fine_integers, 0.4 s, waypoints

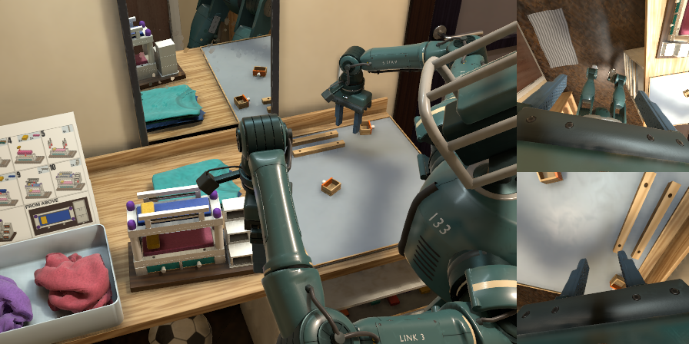R 234 -662 113, 0 0 -100, 81 -58 0, 48. L 406 95 435, 0 0 -100, 0 -100 0, 110. Base. Camera 337 821 1205, 8 -75 -65, -100 -9 -1
23377,-66178,11333,-27897,-14393,10,4752,40567,9526,43478,31409,17,6,11000,0,0,0

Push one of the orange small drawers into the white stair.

17528,-74097,9782,-30671,-6748,13,4752,40580,9525,43465,31412,15,3,11000,-5,8,0
